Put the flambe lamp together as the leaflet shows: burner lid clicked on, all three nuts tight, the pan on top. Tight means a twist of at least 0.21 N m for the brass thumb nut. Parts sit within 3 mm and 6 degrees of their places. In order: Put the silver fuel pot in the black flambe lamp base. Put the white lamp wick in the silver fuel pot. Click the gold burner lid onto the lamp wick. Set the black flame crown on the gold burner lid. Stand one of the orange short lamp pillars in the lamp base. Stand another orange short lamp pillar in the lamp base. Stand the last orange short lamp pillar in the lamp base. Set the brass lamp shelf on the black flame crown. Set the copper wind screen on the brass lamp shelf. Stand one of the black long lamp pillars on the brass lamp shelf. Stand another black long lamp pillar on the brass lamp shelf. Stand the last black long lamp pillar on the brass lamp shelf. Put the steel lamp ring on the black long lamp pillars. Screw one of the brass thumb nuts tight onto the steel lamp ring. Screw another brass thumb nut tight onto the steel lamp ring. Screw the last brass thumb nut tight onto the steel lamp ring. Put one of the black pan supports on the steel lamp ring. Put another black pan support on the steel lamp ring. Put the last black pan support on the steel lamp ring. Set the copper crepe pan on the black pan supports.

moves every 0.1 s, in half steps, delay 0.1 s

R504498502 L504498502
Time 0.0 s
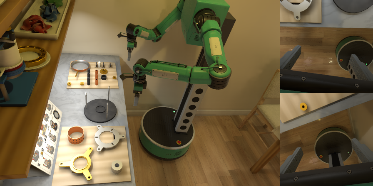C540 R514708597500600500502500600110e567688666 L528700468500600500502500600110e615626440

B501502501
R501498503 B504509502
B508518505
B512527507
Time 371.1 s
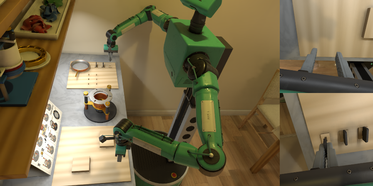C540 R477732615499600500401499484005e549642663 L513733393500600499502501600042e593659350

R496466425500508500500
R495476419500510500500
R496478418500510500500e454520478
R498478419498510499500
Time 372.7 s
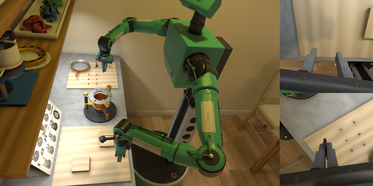C540 R472713543500600500402500522005e507661630 L512733393500600500502500600042e593659350

R498484419499514502500
R498486419498514499500
R498488419498514499500
R499492417499512502500e461506421
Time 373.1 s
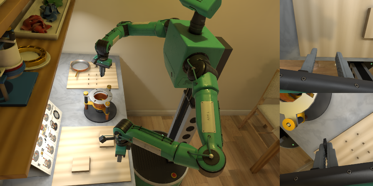C540 R471711525500600500405500532005e498665614 L512733393500600500502500600042e593659350

R498496419499512502500
R497498420500512500500
R495498422500510500500
R495500422499510502500
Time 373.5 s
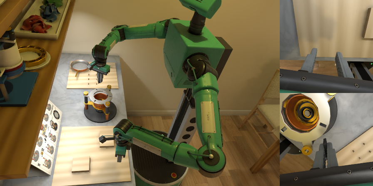C540 R470710505500600500409500541005e491666597 L512733392500600500502500600042e593659350

R498498422499508502500
R499496420499506502500
R499494424499504502500
R497496433
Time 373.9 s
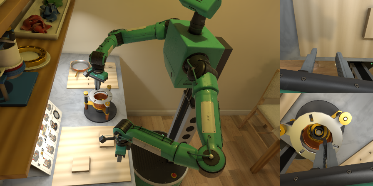C540 R469710489499600500411499545005e488667580 L512733392500600500502500600042e593659350

R497502443
R498508452
R498512466
R499516477
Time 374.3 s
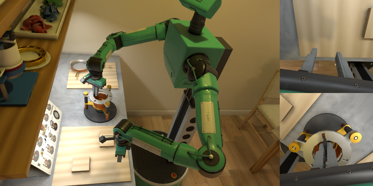C540 R468713477499600500411499545005e487667569 L512733392500600500502500600042e593659350

R501518488e502500484
R502516497
R502510501
R502508504
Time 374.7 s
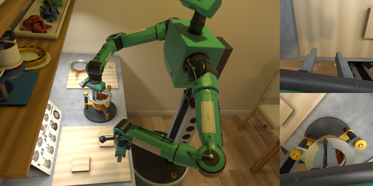C540 R468716476499600500411499545005e488668567 L513733393500600500502500600042e593659350

hold
hold
R502498501
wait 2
R502500504501500498500
